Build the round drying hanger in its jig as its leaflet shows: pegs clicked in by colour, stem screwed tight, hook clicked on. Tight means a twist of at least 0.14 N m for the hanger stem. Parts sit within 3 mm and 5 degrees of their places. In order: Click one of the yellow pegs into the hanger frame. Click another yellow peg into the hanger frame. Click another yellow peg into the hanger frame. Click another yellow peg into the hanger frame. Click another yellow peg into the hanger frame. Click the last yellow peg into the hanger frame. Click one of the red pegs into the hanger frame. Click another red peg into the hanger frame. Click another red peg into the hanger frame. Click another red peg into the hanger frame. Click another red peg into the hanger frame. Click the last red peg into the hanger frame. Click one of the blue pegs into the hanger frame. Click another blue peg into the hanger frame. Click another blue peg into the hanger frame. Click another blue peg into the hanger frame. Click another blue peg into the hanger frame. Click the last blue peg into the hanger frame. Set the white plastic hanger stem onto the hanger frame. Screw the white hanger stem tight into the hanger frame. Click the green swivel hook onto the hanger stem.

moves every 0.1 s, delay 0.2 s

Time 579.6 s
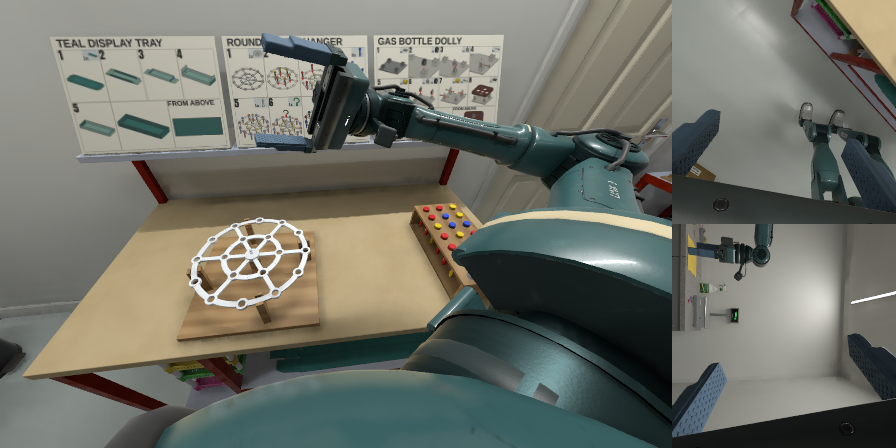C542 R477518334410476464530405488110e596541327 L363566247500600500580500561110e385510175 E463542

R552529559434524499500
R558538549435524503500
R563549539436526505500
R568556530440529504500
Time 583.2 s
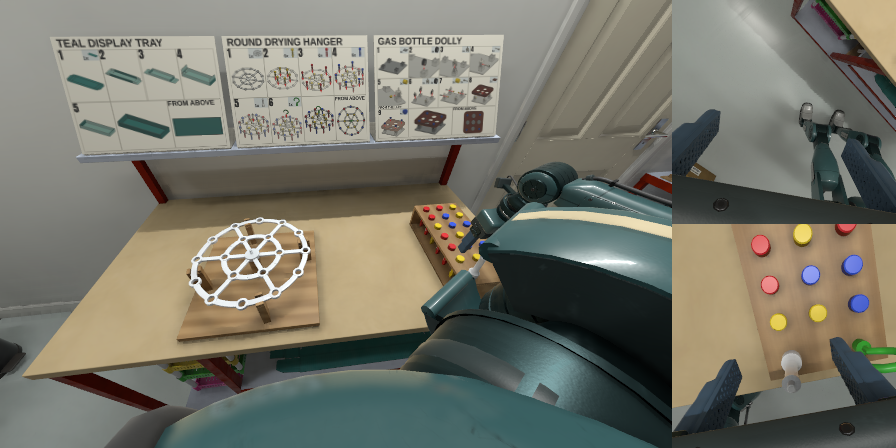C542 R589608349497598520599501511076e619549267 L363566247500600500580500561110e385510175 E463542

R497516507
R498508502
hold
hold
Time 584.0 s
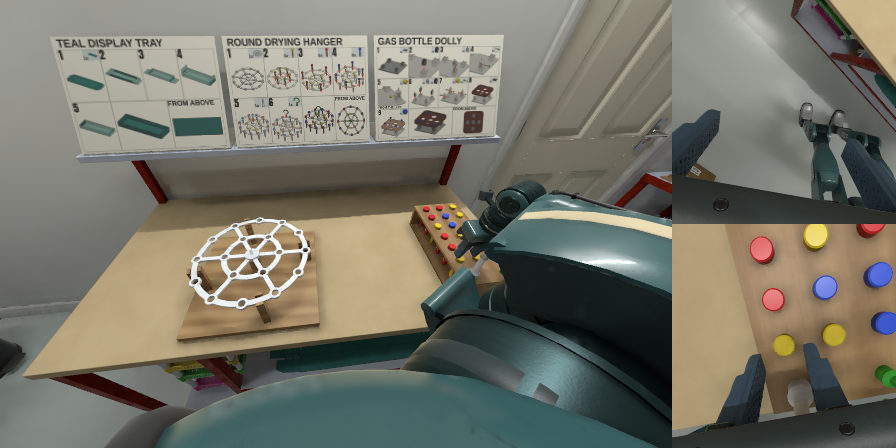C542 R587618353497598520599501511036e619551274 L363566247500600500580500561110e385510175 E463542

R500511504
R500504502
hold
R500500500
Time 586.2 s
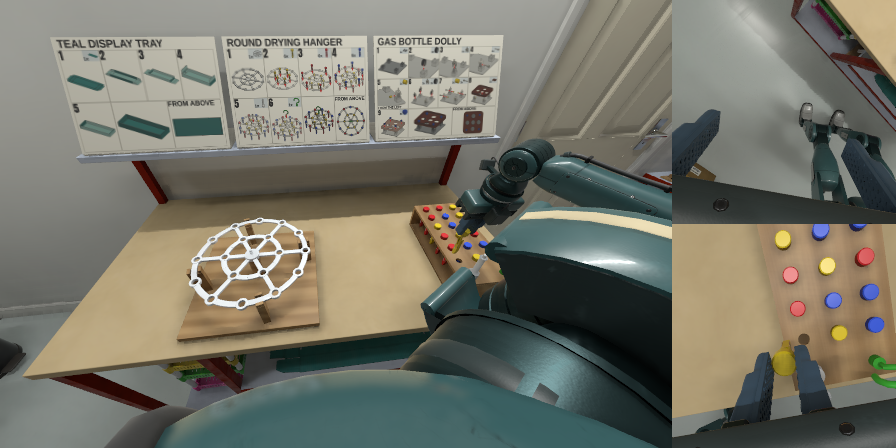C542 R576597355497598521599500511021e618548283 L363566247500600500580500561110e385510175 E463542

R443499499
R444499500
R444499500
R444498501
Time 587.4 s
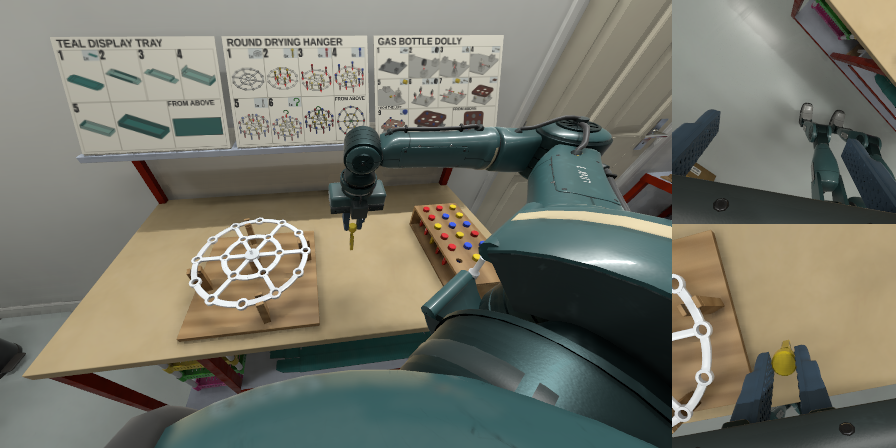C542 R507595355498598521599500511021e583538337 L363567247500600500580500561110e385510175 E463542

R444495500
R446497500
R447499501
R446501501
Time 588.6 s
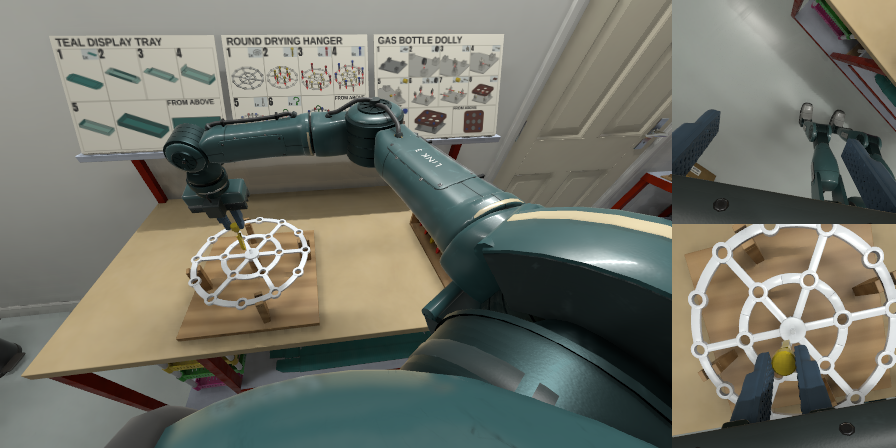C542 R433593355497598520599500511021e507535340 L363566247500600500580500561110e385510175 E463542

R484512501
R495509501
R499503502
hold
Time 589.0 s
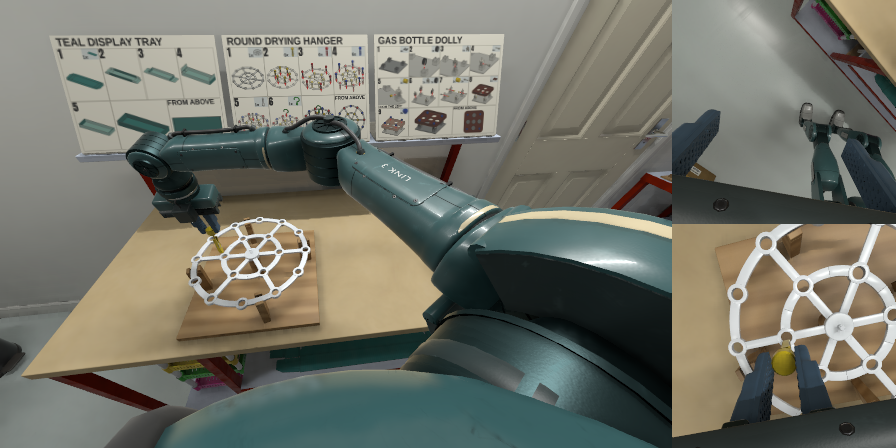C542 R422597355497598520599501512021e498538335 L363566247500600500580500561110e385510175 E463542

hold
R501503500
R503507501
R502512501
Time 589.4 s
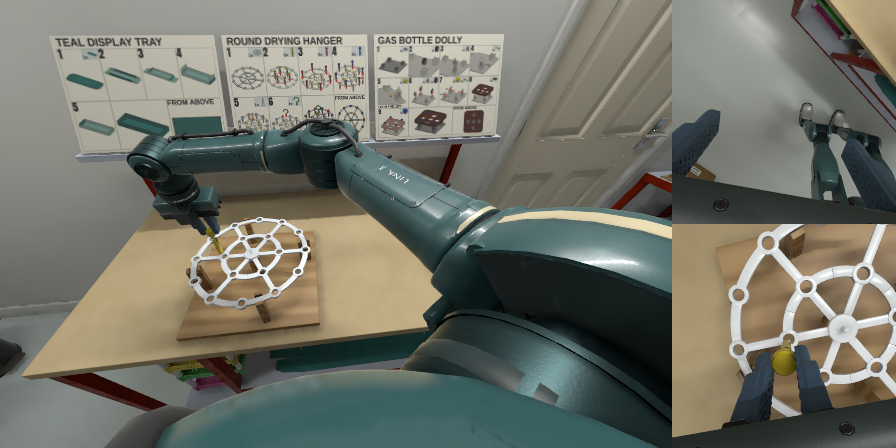C542 R422598355497598521599501512021e498539335 L363566247500600500580500561110e385510175 E463542

R500515500
R500520499
R501524499
R500527500e498511498
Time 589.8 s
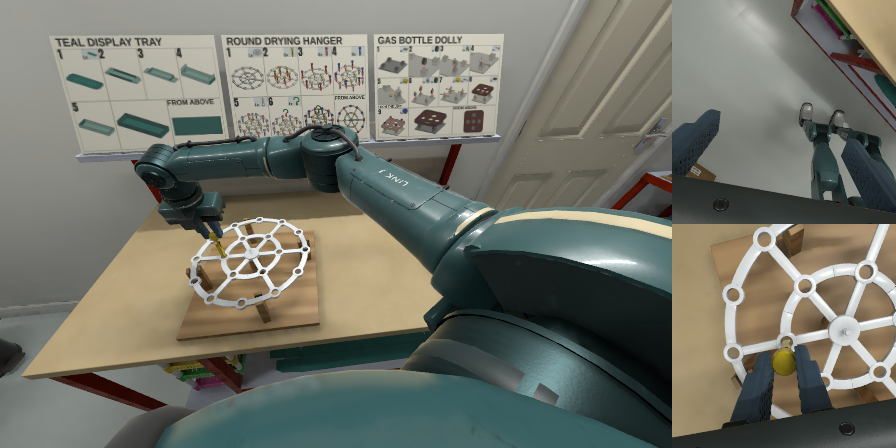C542 R422603355497598520599501512021e498541335 L363566247500600500580500561110e385510175 E463542

R498526500e494510495
R498524500
R499525500
R500524500
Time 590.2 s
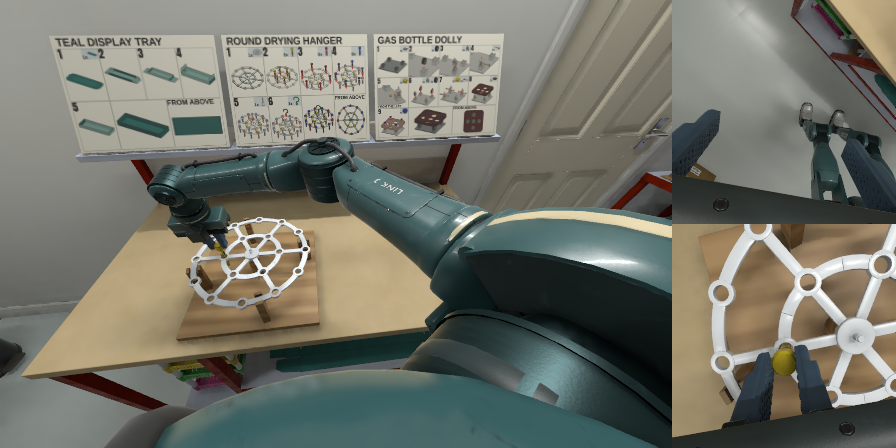C542 R422613355497598521599501512021e497546334 L363566247500600500580500561110e385510176 E463542

R499520500
R499515500
R500512500
hold
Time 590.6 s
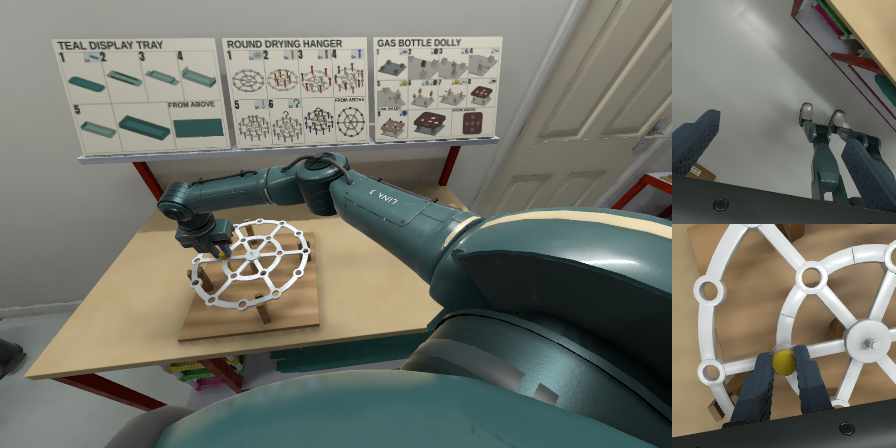C542 R422621355497598521599501512021e496551333 L363567247500600500580500561110e384510175 E463542

R500508500
R500502500
R500496500
R500495500
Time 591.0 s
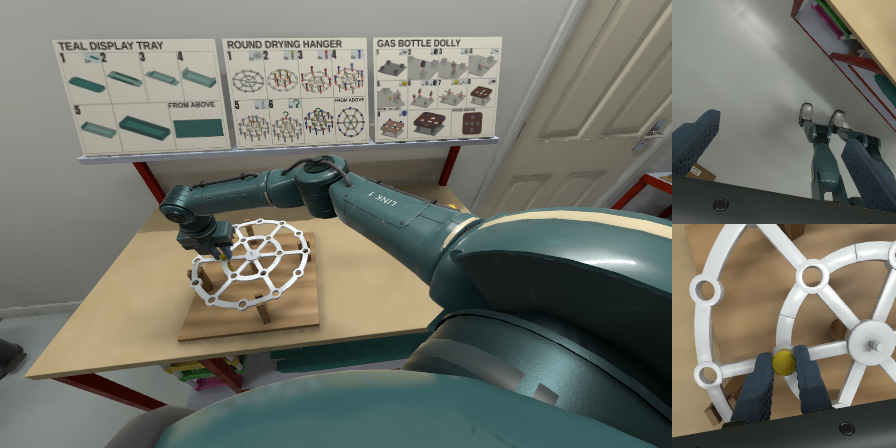C542 R422622356497598521599501512021e496551333 L363567247500600500580500561110e384510176 E463542

hold
R501497499
hold
hold
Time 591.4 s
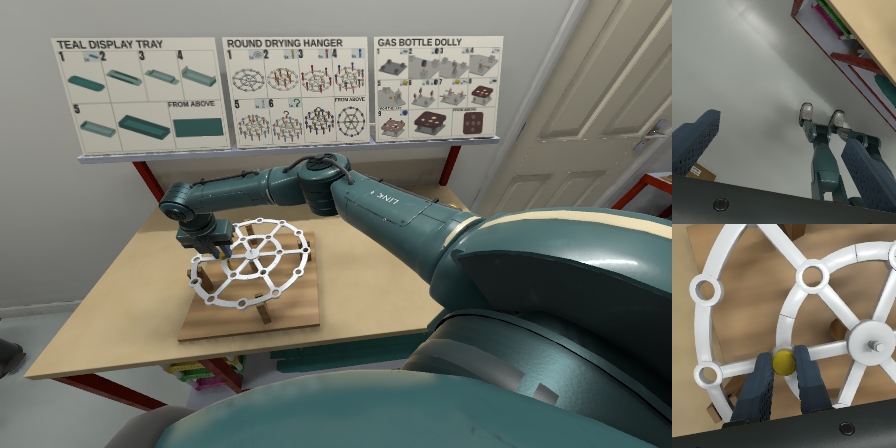C542 R422621355496598521599501512021e497551333 L363567247500600500580500561110e385510175 E463542

hold
hold
R500503500
R500505500500500499514
R500504500500500500511
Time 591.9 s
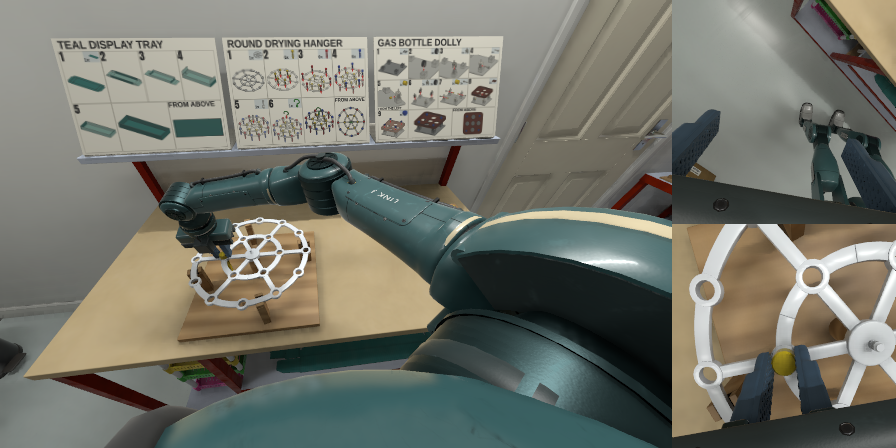C542 R422620355496598521599501512021e497550334 L363567247500600500580500561110e385510175 E463542

R500501500500500500500
hold
R500499500
R501491500
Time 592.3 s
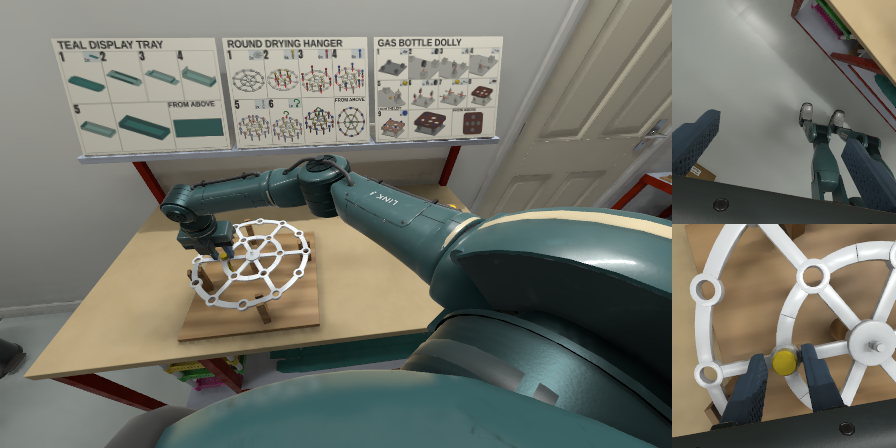C542 R422622355496598521599501512032e497551333 L363567247500600500580500561110e385510175 E463542

R504481501500500500504
R518478506
R534481510e535482523
R547490515 Le500503500
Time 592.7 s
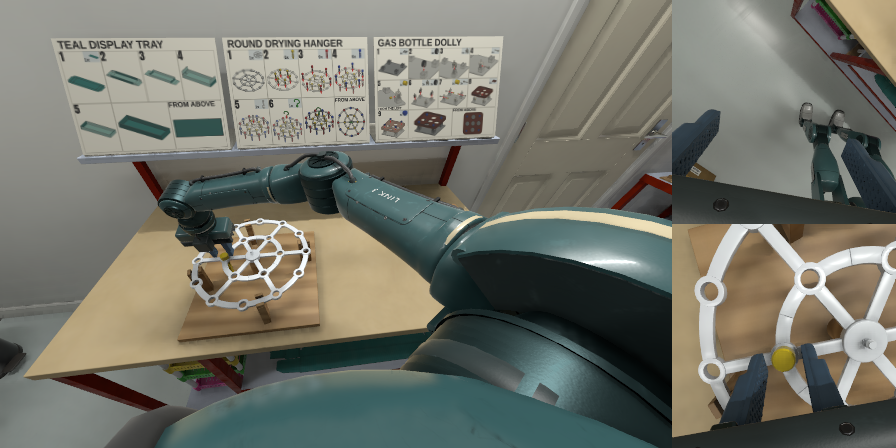C542 R424617356496598521599501512036e501548336 L363567247500600500580500561110e385510175 E463542

R552498517500500500500
R555500518e553494519
R555497518501500500500
R556498516
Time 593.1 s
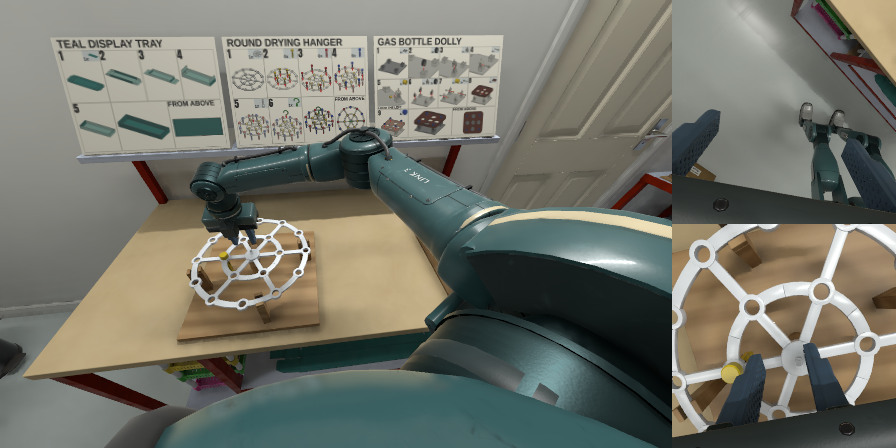C542 R441612361496598521599501512036e516544344 L363567247500600500580500561110e385510175 E463542

R555501515
R555501517e550497502
R555501518500500499500e550497498
R554500518e548498495
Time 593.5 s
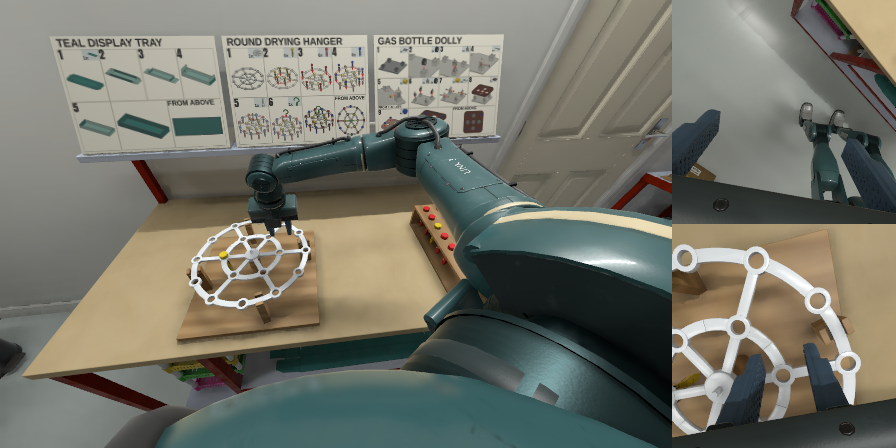C542 R464611368496597522599502512036e539541349 L363566247500600500580500561110e385510175 E463542

R554500517501501500500e548500491
R552499516e545498488 Le501500500
R552500515
R553500516
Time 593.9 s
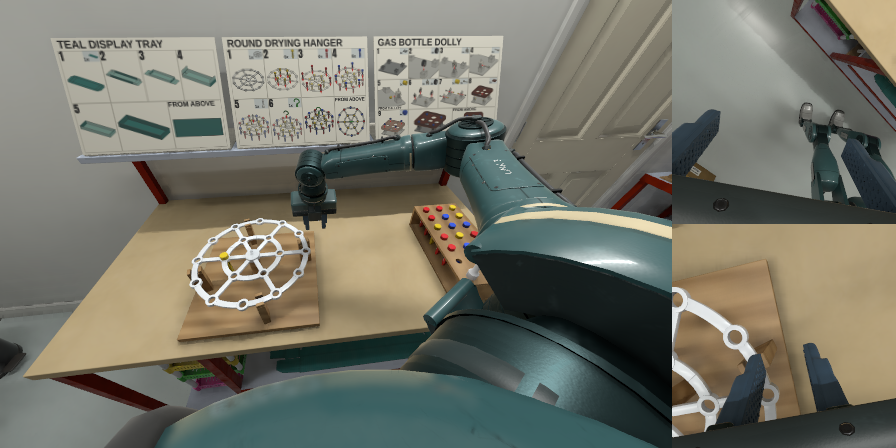C542 R491612376496597523599502511036e566541345 L363567247500600500580500561110e385510175 E463542

R554501518
R554502519501500499500
R555502519
R555501517
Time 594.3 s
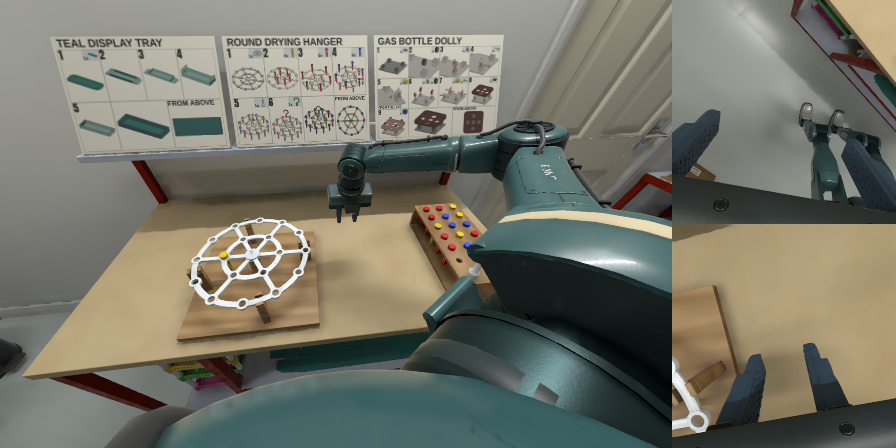C542 R511611382496597523599502511036e579541339 L363566247500600500580500561110e385510175 E463542

R554500516
R554499516501500500500
R554499516
R555500516
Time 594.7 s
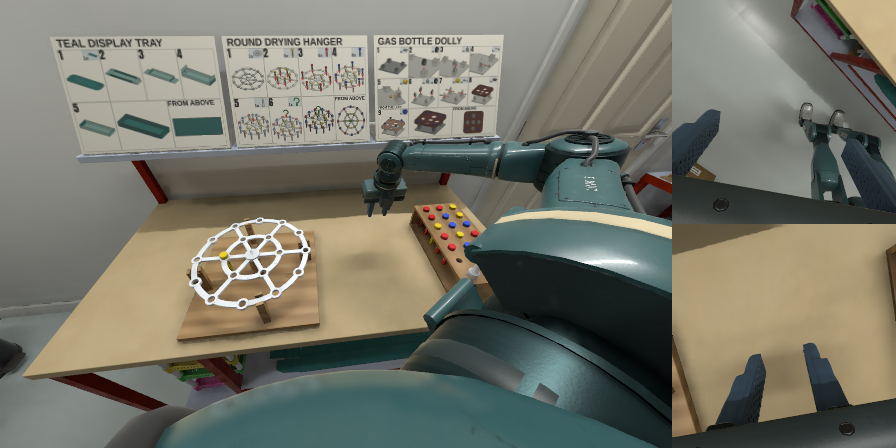C542 R535612390496597524599501511036e593542330 L363566247500600500580500561110e385510175 E463542

R555501517
R555502517501500500500
R554502517
R555500516
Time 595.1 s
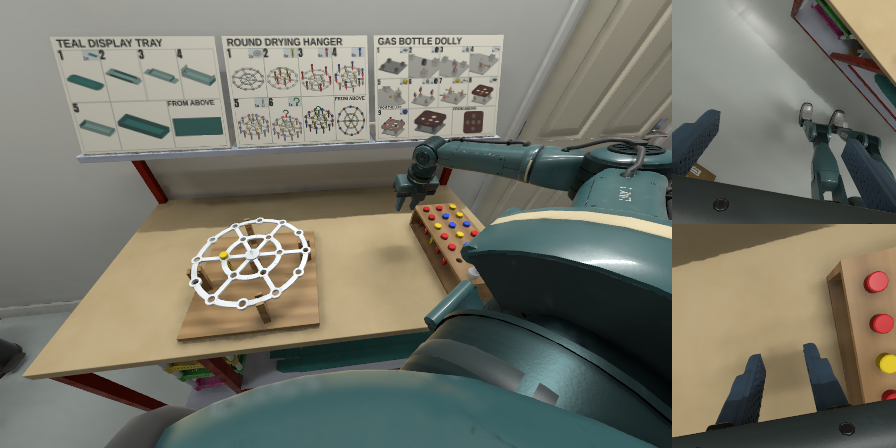C542 R558612397496597525599501512036e601542322 L363566247500600500580500561110e385510175 E463542

R554498516
R554499516501500500500
R554502516
R551506516501500499500
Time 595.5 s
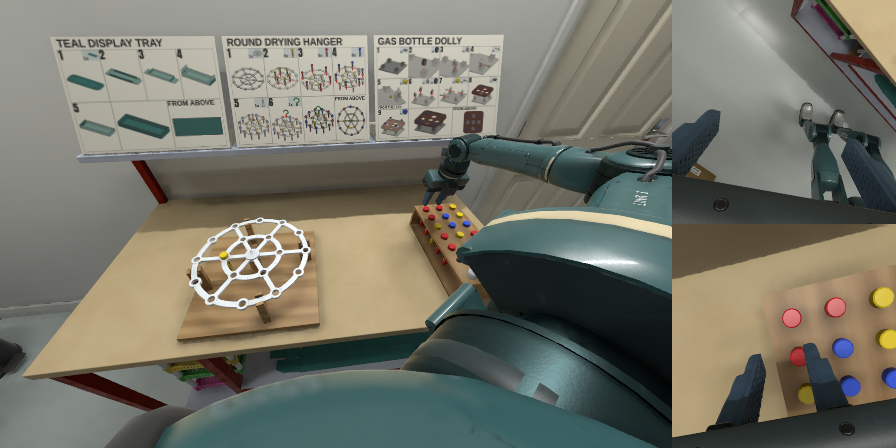C542 R582612404496597525599501512036e603542319 L363566247500600500580500561110e385510175 E463542

R544510516
R528513513
R513512510501500500500
R504508506
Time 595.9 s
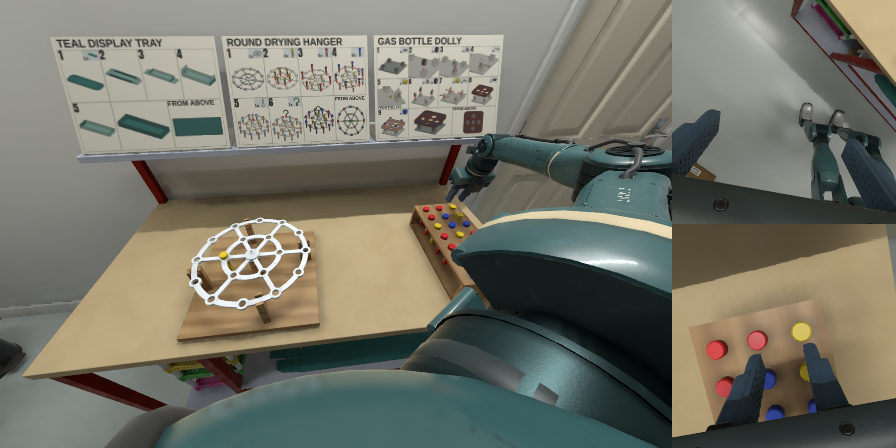C542 R603614410496596526599501512036e600543323 L363566247500600500580500561110e385510175 E463542

hold
hold
hold
R498511502
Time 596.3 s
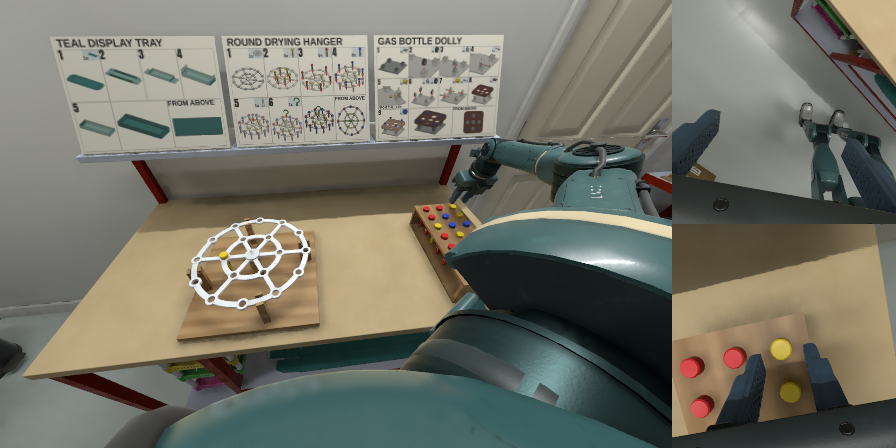C542 R607618413495596527599501512036e596544327 L363566247500600500580500561110e385510175 E463542

R497521504
R497520504
R498512503
R499505502
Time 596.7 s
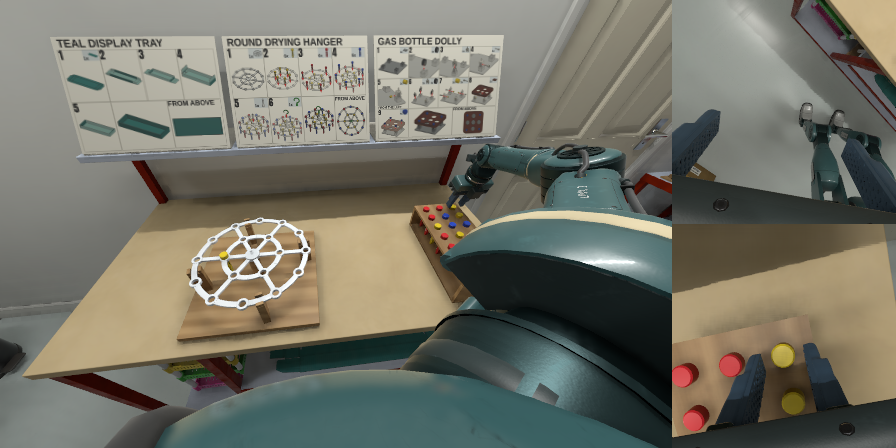C542 R606624414495596527599501512036e593547329 L363566247500600500580500561110e385510175 E463542

hold
hold
R501500500500500499465
hold
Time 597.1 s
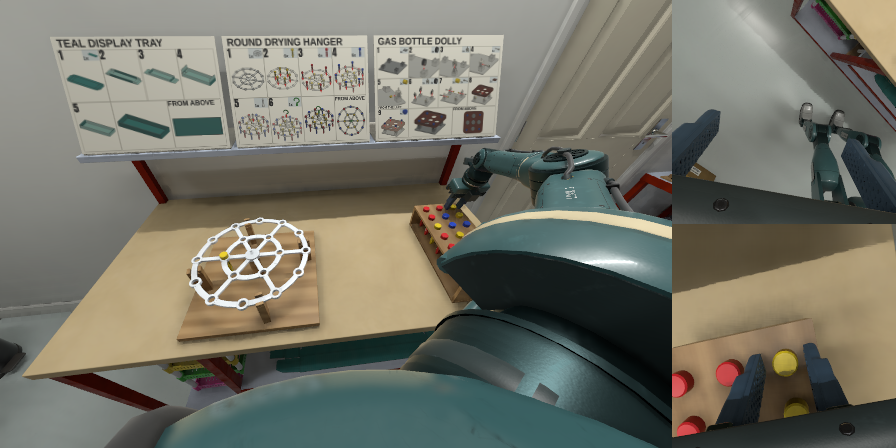C542 R606625415495596527599501512036e591548330 L363566247500600500580500561110e385510175 E463542

hold
hold
hold
hold
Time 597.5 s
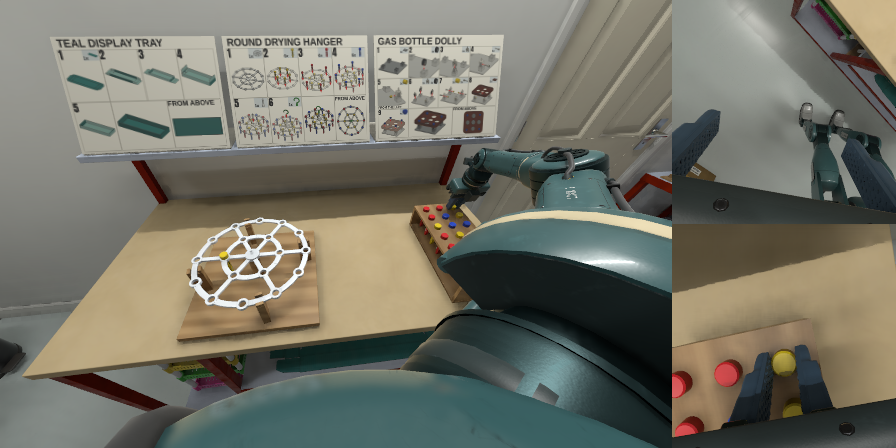C542 R606625415496596527599500512021e592548330 L363566247500600500580500561110e385510175 E463542

R500498500
R499489500
R498478501
R498467500
R499460499
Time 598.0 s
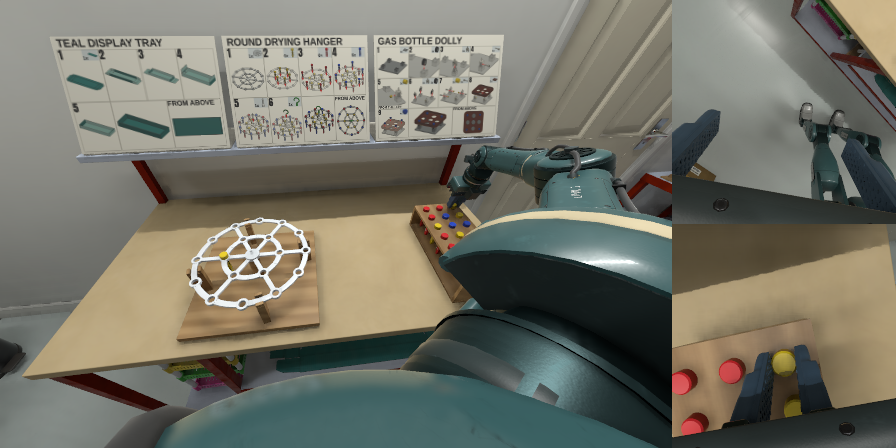C542 R606622415496596527599500512021e592547330 L363566247500600500580500561110e385510175 E463542

R500457500
R497459501
R482466497
R466474491
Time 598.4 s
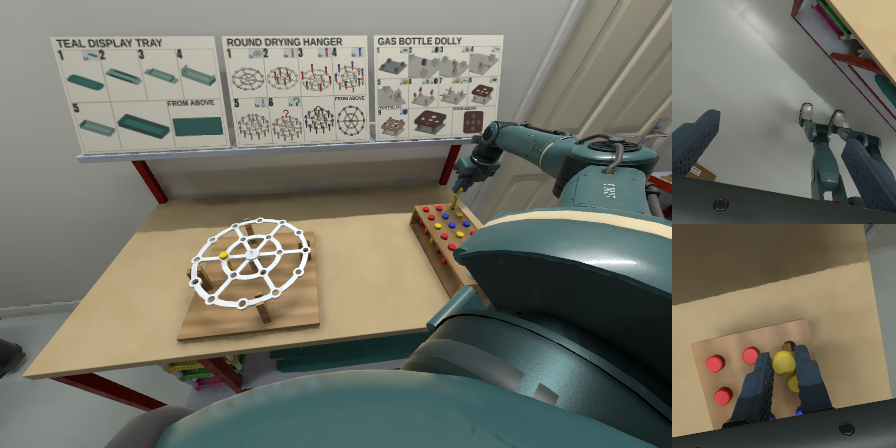C542 R605605415496596527599500512021e597543326 L363566247500600500580500561110e385510175 E463542

R454486487
R447497487
R443500486
R443499485
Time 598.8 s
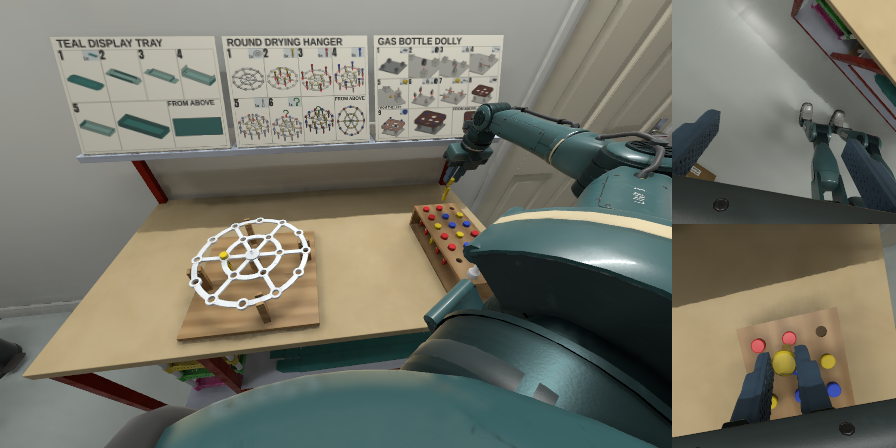C542 R590596411497596528599500512021e601541322 L363566247500600500580500561110e385510175 E463542

R444498483
R444499483
R444501485
R444502486
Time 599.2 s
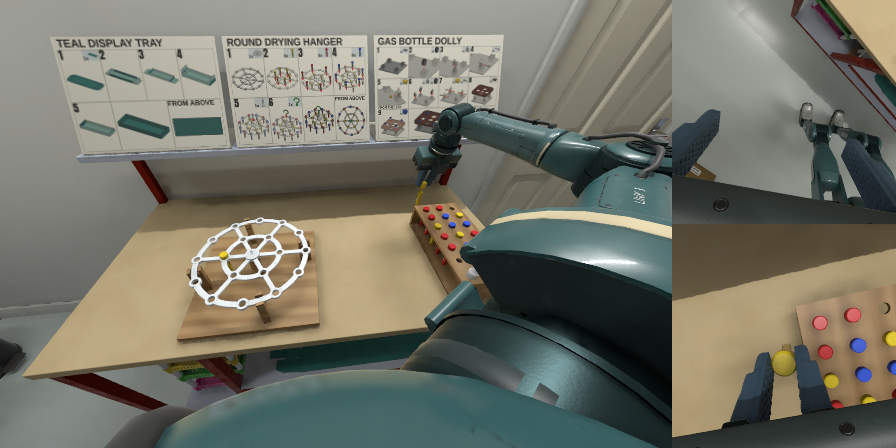C542 R565595404497596528599500512021e601541322 L363566247500600500580500561110e385510175 E463542

R445501486e484497516 Le500500500
R446500485500500501500
R445499485
R445502485
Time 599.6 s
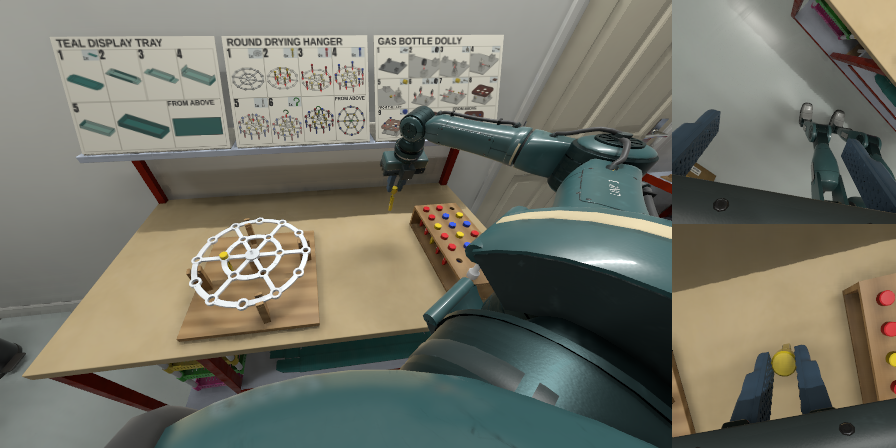C542 R539595398496596528599501512021e593540329 L363566247500600500580500561110e385510175 E463542

R445501486
R444500486
R444499486e463495520
R444499486
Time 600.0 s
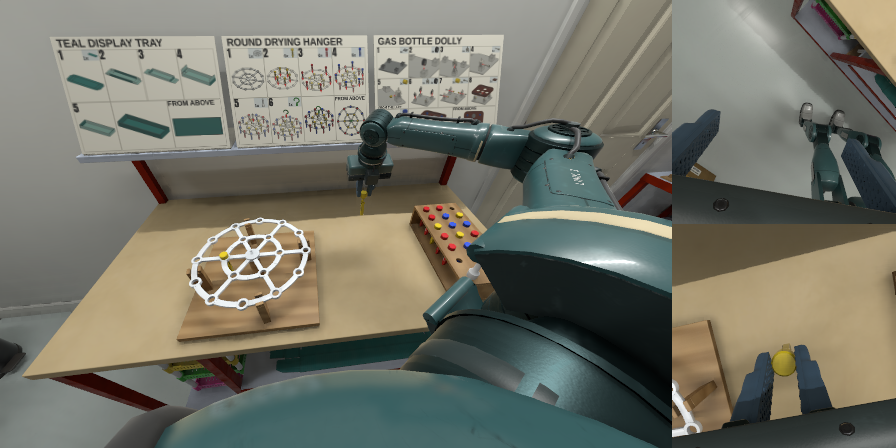C542 R518596392496596527599501511021e585540336 L363566247500600500580500561110e385510175 E463542

R445499488
R447501489
R446500488
R445499487e454497509
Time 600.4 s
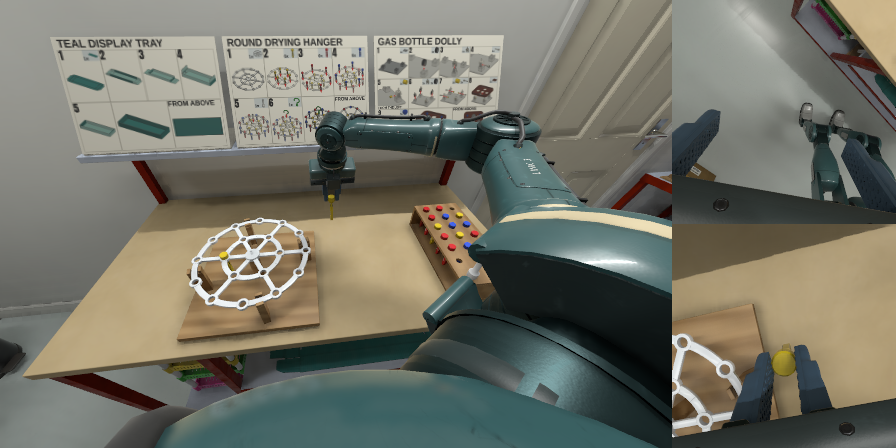C542 R491596386496596527599501511021e563539346 L363566247500600500580500561110e385510175 E463542

R445500486e452497506
R444502486e448499503
R444502486e447499499
R443500486
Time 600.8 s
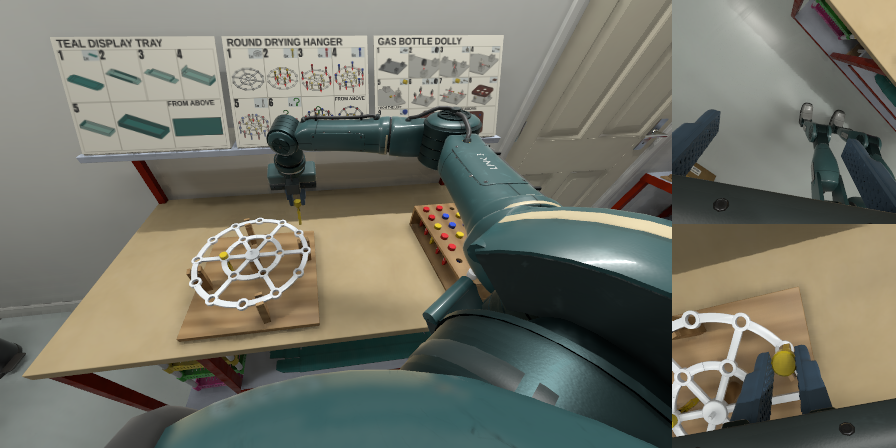C542 R470596381496596527599501512021e548538348 L363566247500600500580500561110e385510175 E463542

R444500486
R446502486
R452504488
R460506490
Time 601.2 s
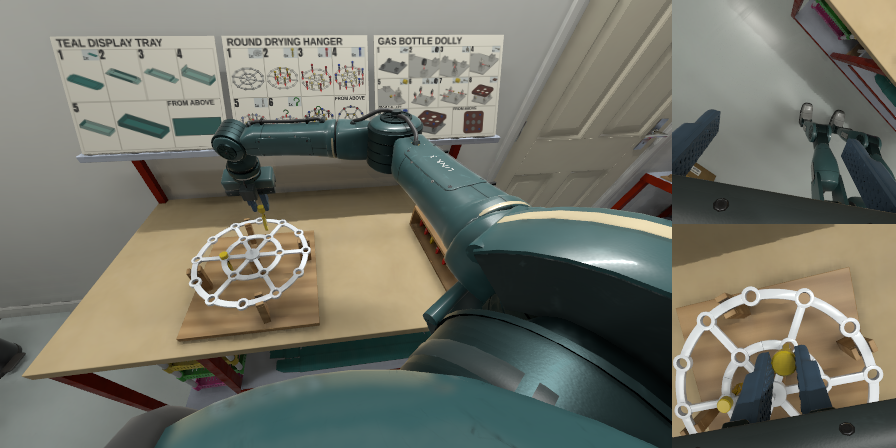C542 R446596375496596527599501511021e524539347 L363566247500600500580500561110e385510175 E463542

R474509494
R486511497
R495508499
hold
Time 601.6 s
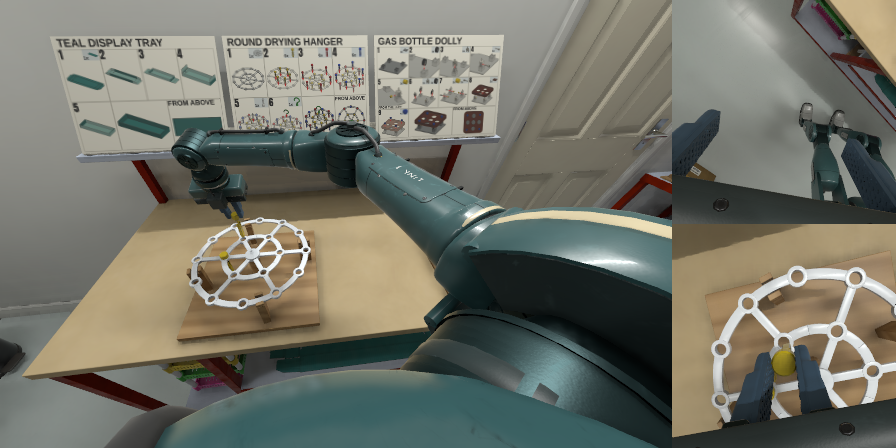C542 R431599371496596527599501511021e507541340 L363566247500600500580500561110e385510175 E463542

hold
R500501502
R499503504
R499507503
R500510502
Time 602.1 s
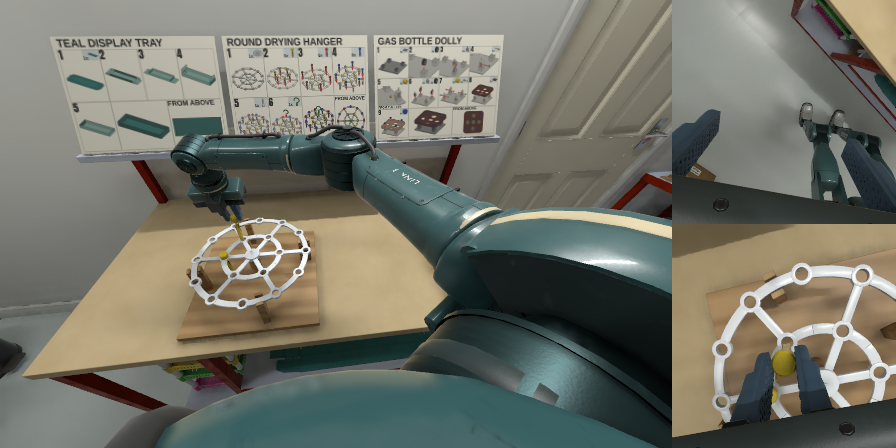C542 R430601372496596527599501512021e505543339 L363566247500600500580500561110e385510175 E463542

R501517502
R501523502e499508498
R500527501e496510498
R500527501
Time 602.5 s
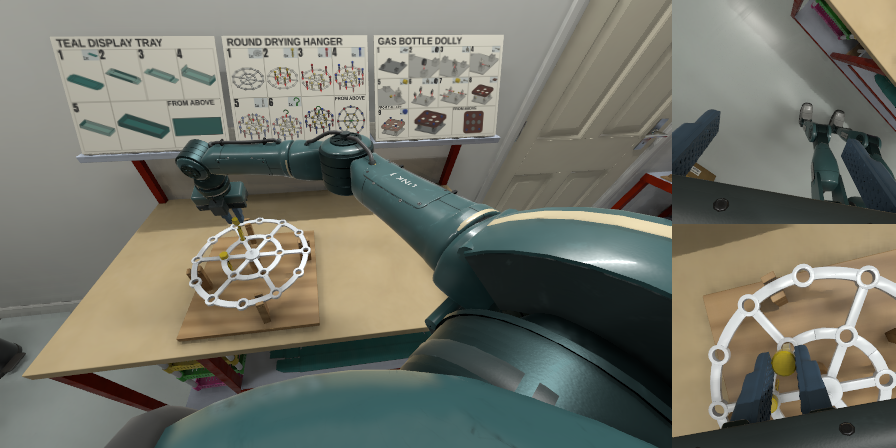C542 R430605373496596527599501512021e504545339 L363566247500600500580500561110e385510175 E463542

R500526500
R500525500
R499523500
R499520500
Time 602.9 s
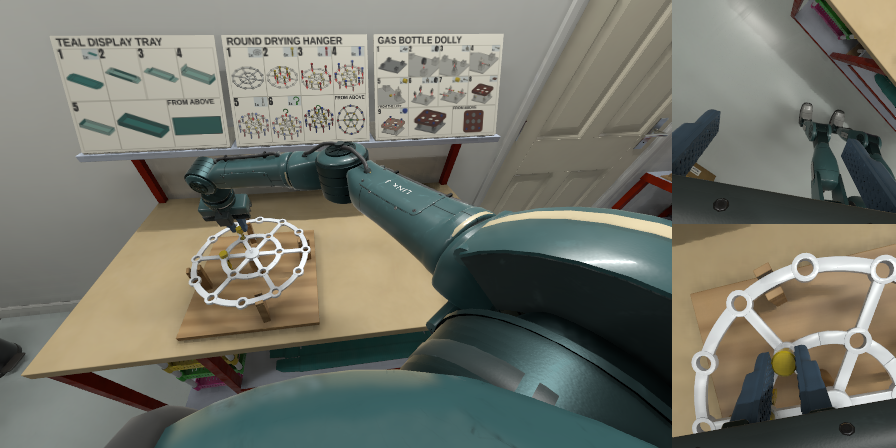C542 R430615373496596528599501512021e503550338 L363565247500600500580500561110e385509176 E463542

R499515501
R499512501
R499509501
hold
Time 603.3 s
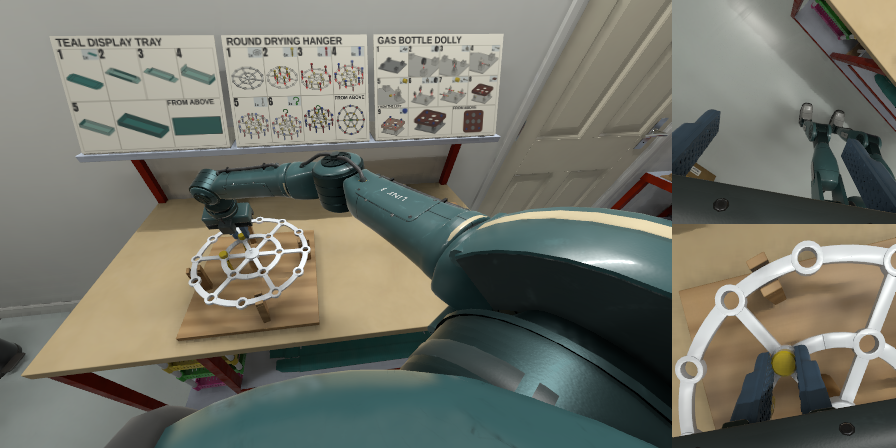C542 R430620373496596528599501512021e502552337 L363565247500600500580500561110e385509176 E463542

R500503501
R500499501
R500498501
hold
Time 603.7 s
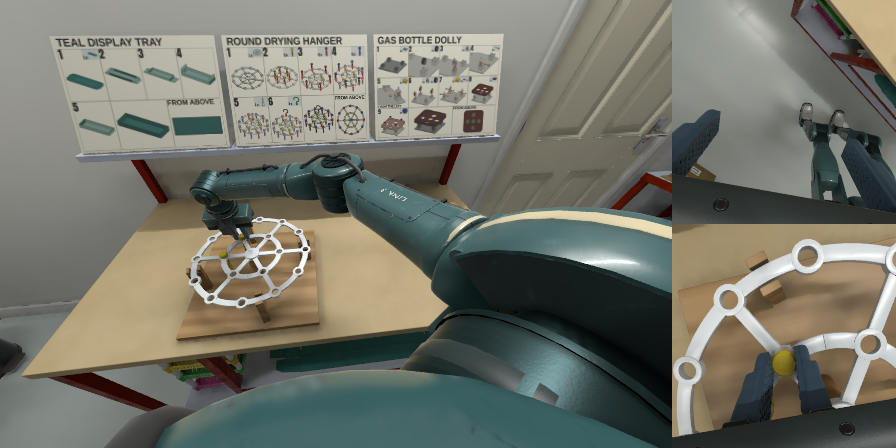C542 R430620373496596528599501512021e502552337 L363566247500600500580500561110e385509175 E463542

hold
hold
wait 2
R501498500
hold
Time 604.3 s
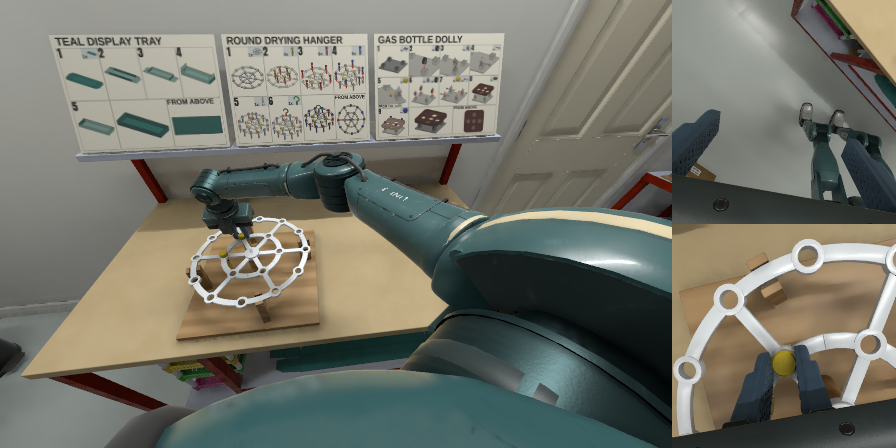C542 R430620373496596528599501512021e503552337 L363565247500600500580500561110e385509175 E463542

hold
hold
R500502500
R500503499500500499514
R500503499500500500511
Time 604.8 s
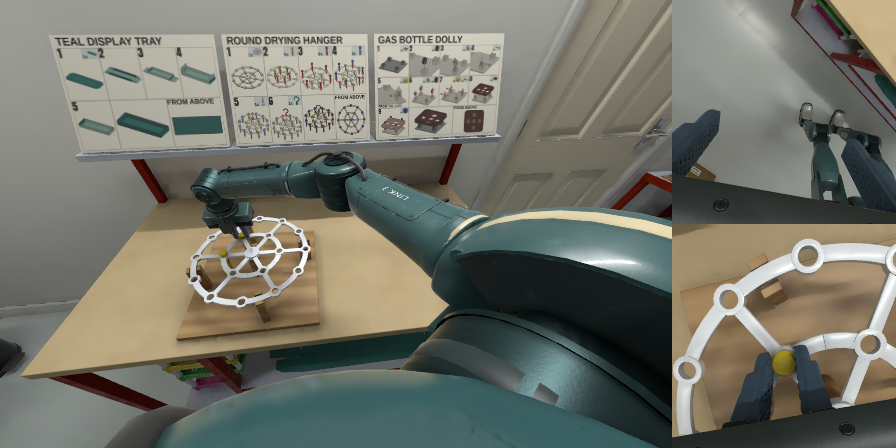C542 R430620373495596527599502512021e503552337 L363565247500600500580500561110e385509175 E463542

hold
hold
R500499500
R501491501
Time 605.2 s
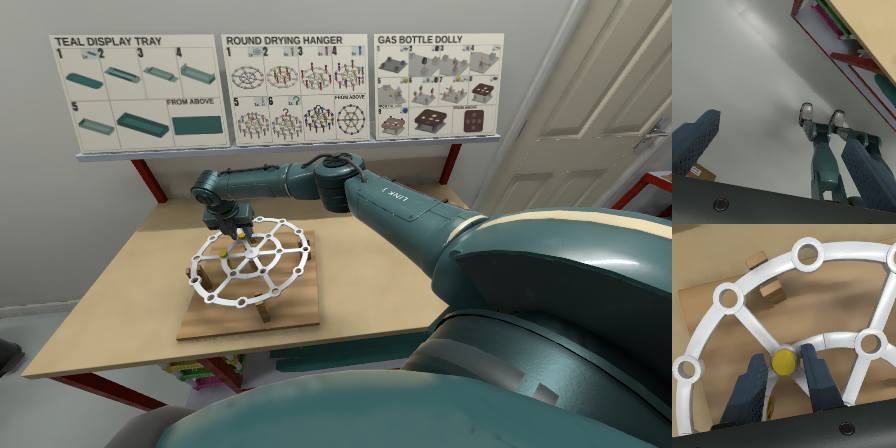C542 R430620373496596528599501512032e503552337 L363565247500600500580500561110e385509175 E463542

R501480501500500500504
R501465500499500500500e502480505
R501454499e503475505
R504447499e508472506
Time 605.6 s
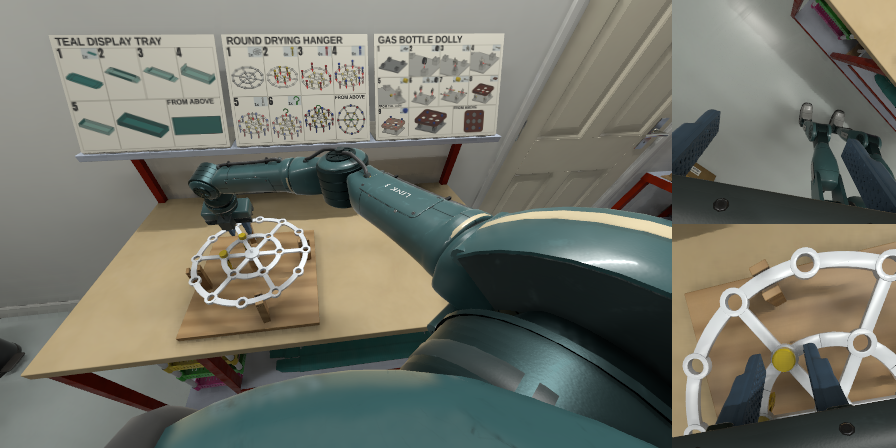C542 R430615373496596527599501512036e504550338 L363565247500600500580500561110e385509175 E463542

R507446500e510472505
R514447501e514473506 Le500501500
R522452502499500499500e523475508
R534464503e535480512
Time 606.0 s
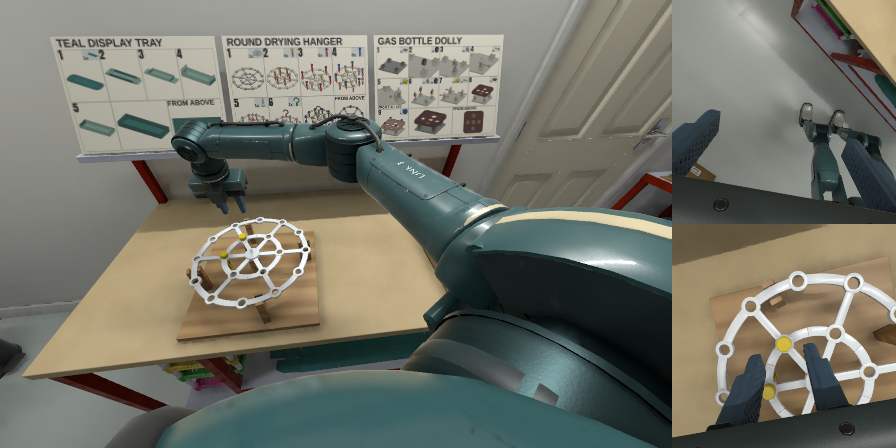C542 R434589373496596527599501512036e509536341 L363566247500600500580500561110e385509175 E463542

R546483504
R552492505
R555497504499500500500
R556498502
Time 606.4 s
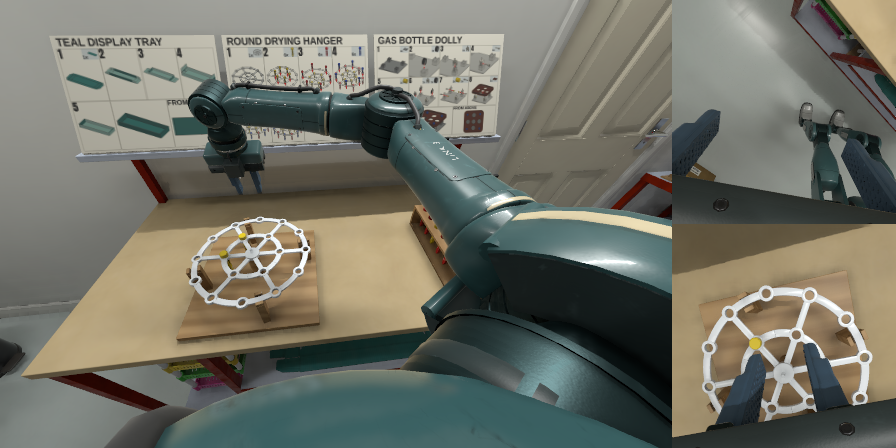C542 R449580374496596526599501512036e521531345 L363566247500600500580500561110e385509175 E463542

R558499502
R557500502499501499500e553502498
R556501503e551501494
R554502503e551503490
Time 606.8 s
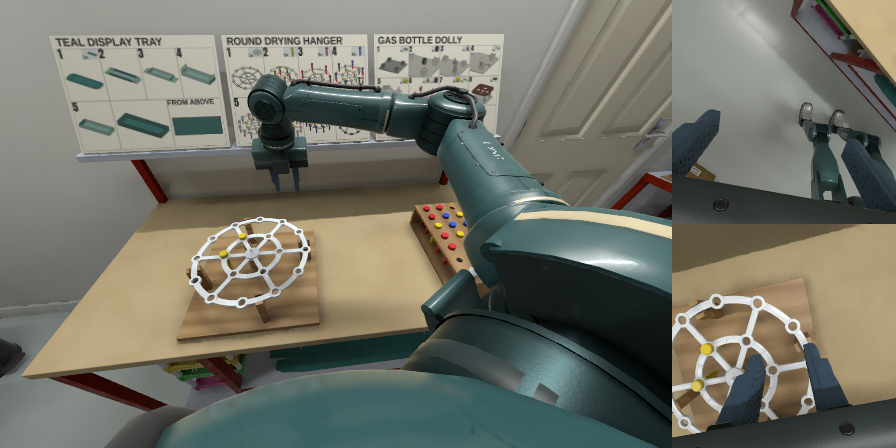C542 R473579375496597526599501512036e546532348 L363566247500600500580500561110e385510175 E463542

R553503502499500500500e549506487
R553502502e546506484
R555501503499500499500
R556501501
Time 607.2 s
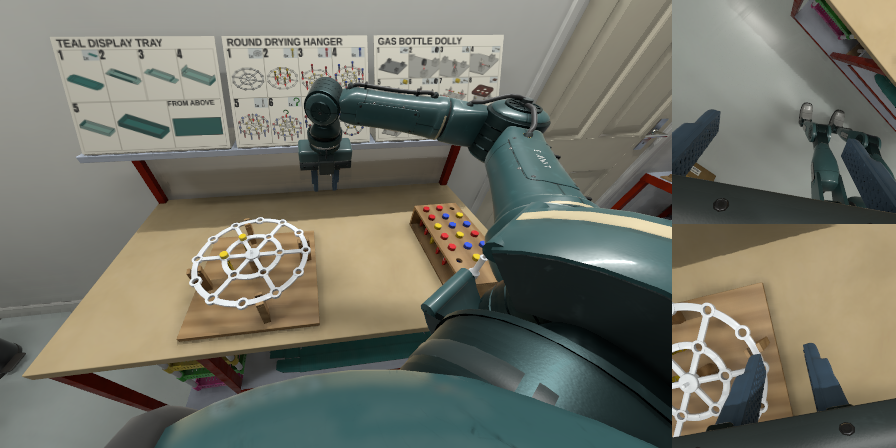C542 R496580376496597525599502511036e568534344 L363566247500600500580500561110e385510175 E463542

R556499500
R557499502499500500500
R557499504
R557500504
